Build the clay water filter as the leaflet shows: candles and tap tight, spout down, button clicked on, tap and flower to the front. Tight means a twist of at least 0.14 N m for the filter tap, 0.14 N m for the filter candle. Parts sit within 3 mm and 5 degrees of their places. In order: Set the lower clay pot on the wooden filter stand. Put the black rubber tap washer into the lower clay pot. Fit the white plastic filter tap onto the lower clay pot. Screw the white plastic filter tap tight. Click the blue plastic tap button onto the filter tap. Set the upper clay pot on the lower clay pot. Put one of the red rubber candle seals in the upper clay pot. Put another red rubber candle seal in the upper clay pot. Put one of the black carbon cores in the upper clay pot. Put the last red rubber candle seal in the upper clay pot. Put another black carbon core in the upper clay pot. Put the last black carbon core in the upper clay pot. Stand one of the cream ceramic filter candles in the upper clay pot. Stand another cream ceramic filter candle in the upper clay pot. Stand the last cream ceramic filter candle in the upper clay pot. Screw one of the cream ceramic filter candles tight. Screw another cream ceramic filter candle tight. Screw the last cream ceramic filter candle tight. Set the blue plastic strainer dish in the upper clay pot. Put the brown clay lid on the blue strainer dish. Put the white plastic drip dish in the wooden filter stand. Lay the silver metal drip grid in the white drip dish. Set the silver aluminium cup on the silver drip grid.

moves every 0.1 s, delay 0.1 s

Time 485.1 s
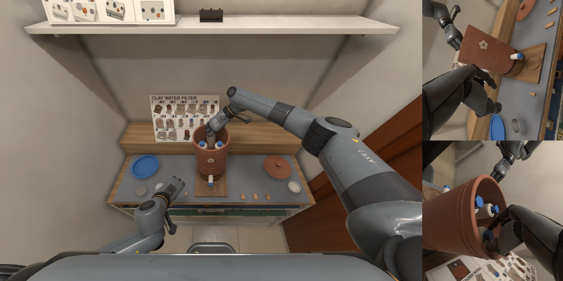C550 R501635378465588534430500429011t517527623i525566624m506544574r487541565e575568309 L461657308468588535443511419020t517479624i526428625m506456574r487460566e392598219 E500550

R499500500500505500500m500500497r500500497
R499500500500509500500t501515496i499486496m500500497r500500497
R499500500500512500500m500500497
R499500500500515500500t502515496m500500497r500500497
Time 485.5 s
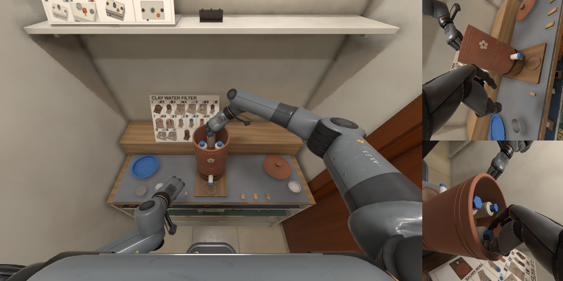C550 R501635378470588537421500438009t516528623i525564624m506544570r487541561e579567308 L461657308468588535443511419020t517479624i526428625m506456574r487460566e391598219 E500550

R499500501500517500500t503515496m500500497
R499500501500518500500m500500497r500501497e516488496
R499500501501518500500e513484498
R499500501501517500500t504515496m500500497r500501498e510483499
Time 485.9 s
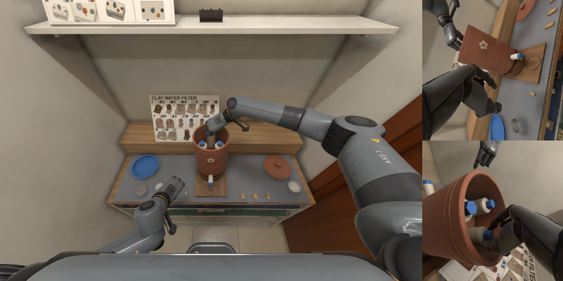C550 R501635378481588544408500461009t516528623i525564624m506544566r487541558e586563306 L461656308468588535443511419020t517479624i526428625m506456574r487460566e391598220 E500550

R499500501500517500500e505479501
R499500502500518500500
R498501501500517500500m500501499r500501499e495470505
R496502498500513500500e505503497
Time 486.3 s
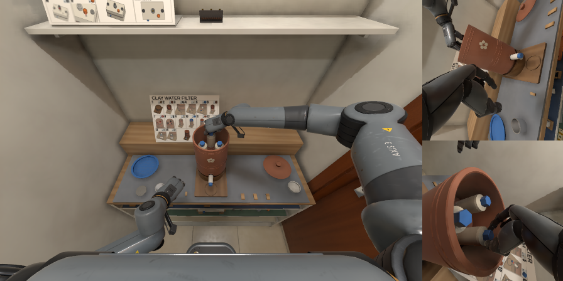C550 R501635378493588547401500487009t517528623i525564624m506544564r487542557e586551308 L461656308468588535443511419020t517479624i526428625m506456574r487460566e391598220 E500550

R499501500500512500500e515535489
R501500501500512501500e512534489
R501500501500513500500
R500501501500516500500
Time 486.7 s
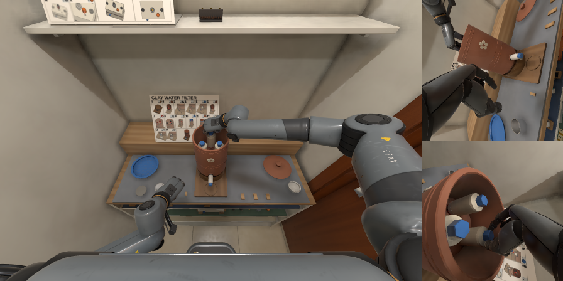C550 R501635377502588547400499505009t516528623i525564624m506545563r486543557e591564303 L461657308468588535443511419020t517479624i526428625m506456574r487460566e391598219 E500550

R500501501501518500500t504514496i499489496
R500501502501518500500
R500500502500518500500t504515496i499488496
R500500502500518499500
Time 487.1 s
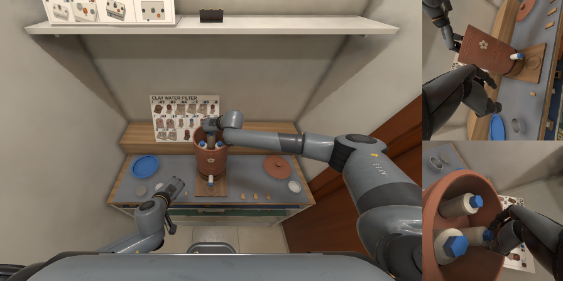C550 R501635378514588545405499531009t516529623i525564624m506545563r486543557e590576300 L461657308468588535443511419020t517479624i526428625m506456574r487460566e392598220 E500550

R500500502501517499500
R500500501501515500500
R500501501500511500500
R500501501500508500500
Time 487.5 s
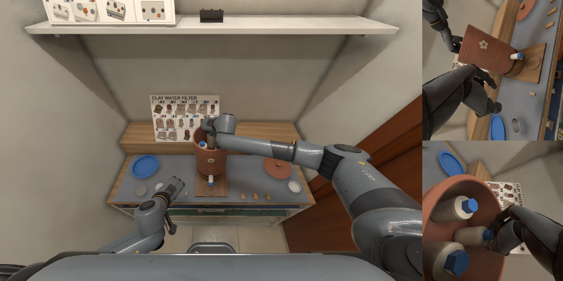C550 R502635378524588541414499551009t517529623i525564624m506545563r486543557e587583299 L461657308468588535443511419020t517479624i526428625m506456574r487460566e392598220 E500550

hold
R501500501500502499500
hold
hold
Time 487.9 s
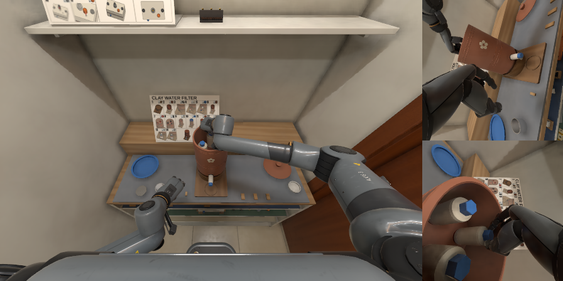C550 R502635377526588540417500555009t517529623i525564624m506545563r486543557e586584299 L461657308468588535443511419020t517479624i526428625m506456574r487460566e392598219 E500550

Rt502509498i499492498
Rt501502500i500498500
Rt500499500i500501500
Rt500499500i500501500
Rt500498500i500502500
Rt500498500
Ri500501500
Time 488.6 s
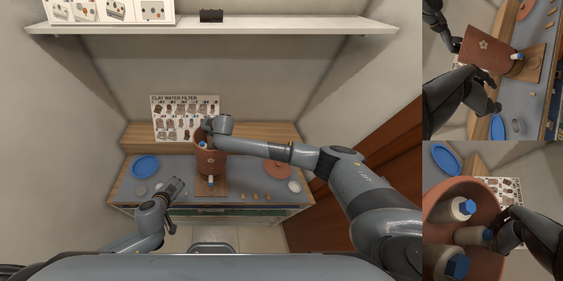C550 R502635378526588540417500555013t517526624i525567625m506545563r486543557e586583298 L461657308468588535443511419020t517479624i526428625m506456574r487460566e392598219 E500550

hold
R499500500500499500500
R500500500500496500500t500498500m500499503r500499503
R500500499500494500500i500501500m500499507r500499505
R500500499500491501500m500499508r500499505
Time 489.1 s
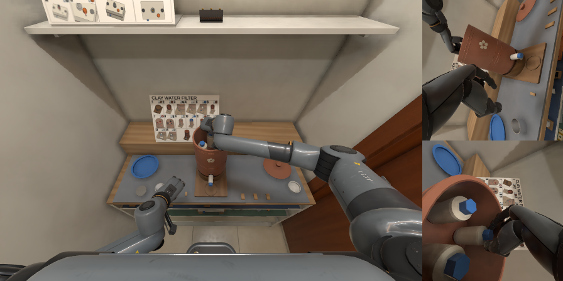C550 R502635378525588541415500552014t517525623i525567625m506544565r487542558e587582299 L461657308468588535443511419020t517479624i526428625m506456574r487460566e392598219 E500550

R500500499500487501500i500502500m500500506r500499506
R501500499500484500500m500500505r500499505
R501500499500483500500r500499504
R501500500500482500500
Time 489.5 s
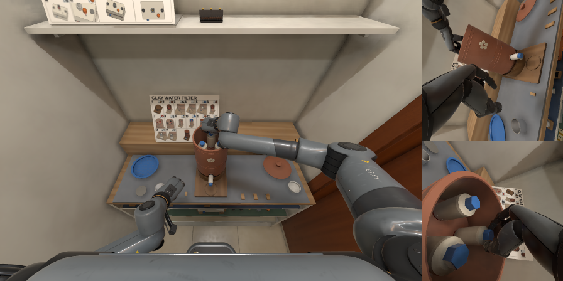C550 R502636378516588545406500533016t517524623i526569625m506543573r487541565e590577299 L461657308468588535443511419020t517479624i526428625m506456574r487460566e392598219 E500550

R501500500500482500500e505471509
R501500500499483500500e502467510
R501500499499483500500
R501499500499483500500
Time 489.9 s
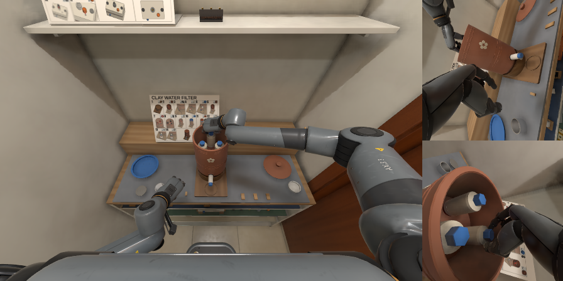C550 R502636378503588548400500507016t517524623i526569625m506543574r487540566e591564303 L461656308468588535443511419020t517479624i526428625m506456574r487460566e392598219 E500550

R502499501500484500500e492472509
R502499501500484500500e495495503
R500501499499482500500e496513500
R500500498499481500500
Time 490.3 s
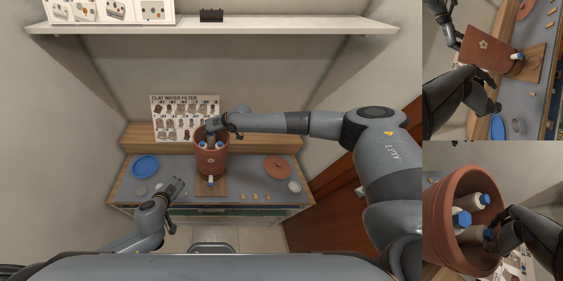C550 R502636379491587548402500482016t517524623i526570625m506543574r487540566e589560305 L461657308468588535443511419020t517479624i526428625m506456574r487460566e392598219 E500550

R501500499499482500500
R501500500499482500500
R500500500500482500500
R500500500500483500500
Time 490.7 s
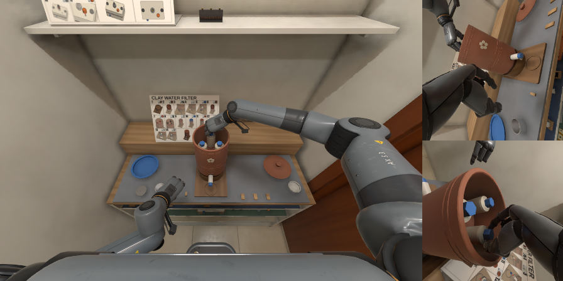C550 R502636378478588542411499455016t517524623i526569625m506543574r487540566e585567305 L461656308468588535443511419020t517479624i526428625m506456574r487460566e391598219 E500550

R500500499500483500500
R501500499500484500500
R501500500500487500500
R500500500500491499500
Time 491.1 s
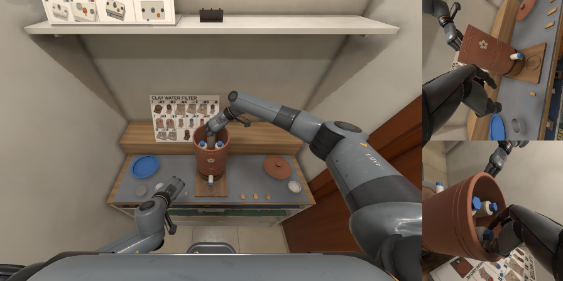C550 R502635378468587536425499434016t517524623i526569625m506543574r487540566e578570307 L461657308468588535443511419020t517479624i526428625m506456574r487460566e392598219 E500550

R500500500500494499500
R500500500500497500500
hold
R501500500
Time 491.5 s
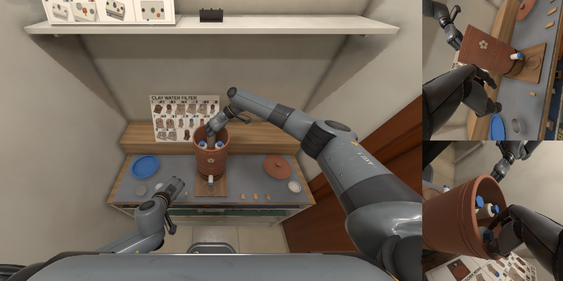C550 R501635378465587533430499428016t517524623i526569625m506543574r487540566e575570308 L461657308468588535443511419020t517479624i526428625m506456574r487460566e392598219 E500550

Rt500503500i500498500
Rt500505500i500496500
hold
Rt500499500i500496500
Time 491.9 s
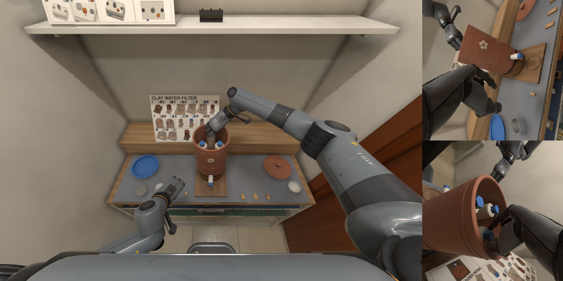C550 R502635378465588533430499429013t517526624i525567625m506543574r487540566e575570308 L461657308468588535443511419020t517479624i526428625m506456574r487460566e392598219 E500550

Rt501504499i500497499
Rt501510497i499491497m500500498r500500498
Rt501517496i499487496m500500497r500500497
Ri499487496
Ri499487496m500500497r500500497
Ri499486496m500500497r500500497
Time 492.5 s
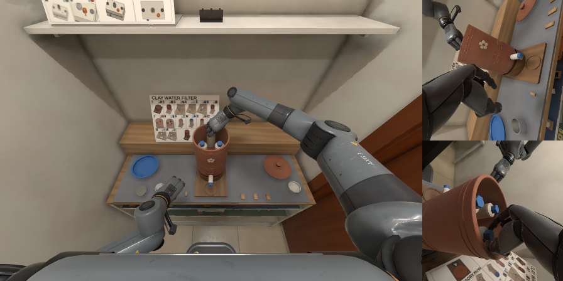C550 R502636378465588533430499429010t516528623i525566624m506543572r487540563e575570308 L461657308468588535443511419020t517479624i526428625m506456574r487460566e392598219 E500550

Rt502514496m500500497
R499500500500502500500m500500497r500500497e503496500
R499500500500506500500
R499499500500509500500m500500497r500501497
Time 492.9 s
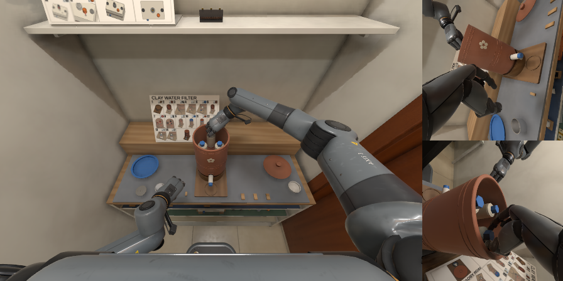C550 R502635378466588534428499431010t516528623i525566624m506544568r487540560e577569308 L461656308468588535443511419020t517479624i526428625m506456574r487460566e392598219 E500550

R499499500500512500500
R499500500500515499500
R499500500500517499500t504516496i499486496m500501498r500501499
R500500500501518500500
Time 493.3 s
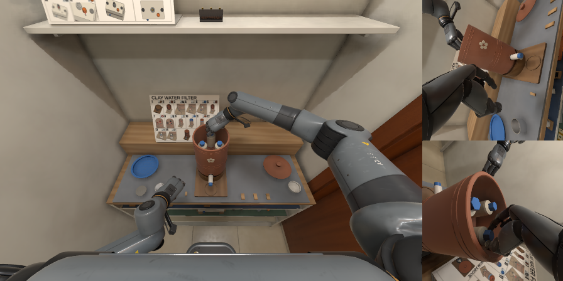C550 R501635378474588540416499447009t515528623i525565624m506544565r487541558e584567306 L461656308468588535443511419020t517479624i526428625m506456574r487460566e391598219 E500550

R500500500501518500500e514486497
R500500501500517500500e510482499
R500500501500517500500
R500500501501518500500
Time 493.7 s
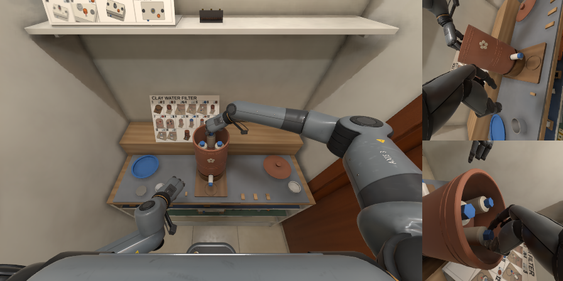C550 R502635378486588545404499471009t516529623i525565625m506545564r487542557e588560306 L461657308468588535443511419020t517479624i526428625m506456574r487460566e392598220 E500550

R500501502501518500500
R500501501500516500500e499486502
R499501500499514500500e506512496
R499501500500514500500
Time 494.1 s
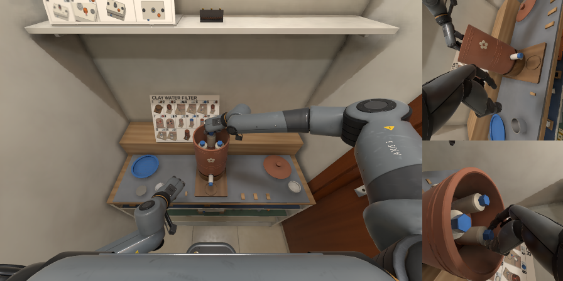C550 R502635378498588547400500496009t516529623i525565625m506545564r487542557e590556306 L461656308468588535443511419020t517479624i526428625m506456574r487460566e392598220 E500550

R500501501501516500500
R500501502501518500500
R500501502500519500500
R500501502500519500500
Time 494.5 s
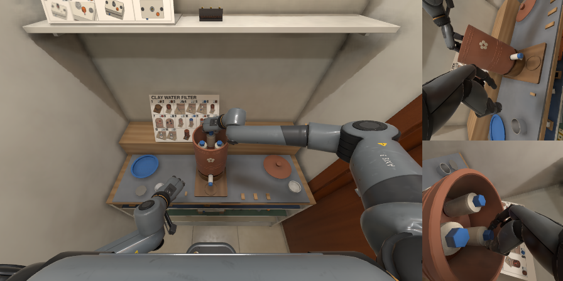C550 R501635378509588547402499521009t516529623i525564624m506545564r487542557e591570302 L461656308468588535443511419020t517479624i526428625m506456574r487460566e391598220 E500550

R500501502500518499500
R501500502500517499500
R501500502501515500500
R501500502501512500500
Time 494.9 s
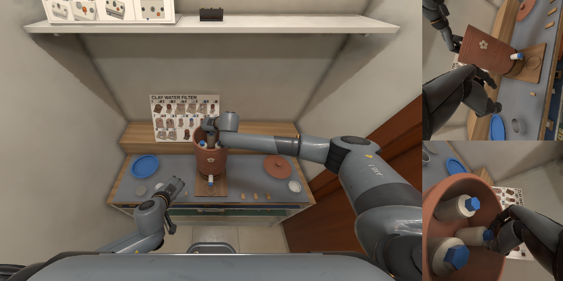C550 R502635377521588542411499545009t516529623i525564625m506545564r487542557e588578300 L461656308468588535443511419020t517479624i526428625m506456574r487460566e392598220 E500550

R501500502500508499500
R501500502500505499500
hold
hold
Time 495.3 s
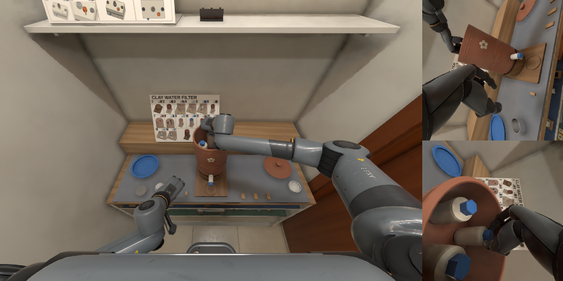C550 R502635378526588540417499555009t517529623i525564624m506545564r487542557e587580300 L461656308468588535443511419020t517479624i526428625m506456574r487460566e392598220 E500550

Rt502511497i499491497
Rt501503499i500497499
Rt500499500i500501500
Rt500499500i500501500
Rt499498500i500502500
R500501500t499498500i500502500
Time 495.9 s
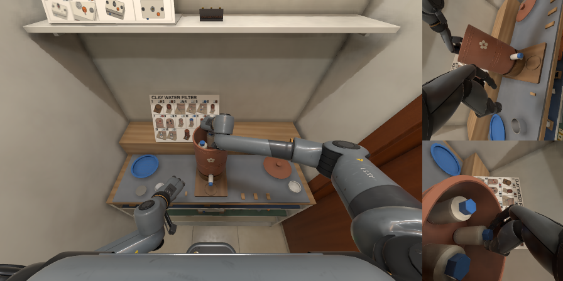C550 R502635378526588540417500555012t517527624i525566625m506545564r487542557e586580300 L461656308468588535443511419020t517479624i526428625m506456574r487460566e391598219 E500550

Rt499497500i500502500
Rt500497500m500500501
R499500499500499500500m500499505r500499505
R500500499500497500500m500499507
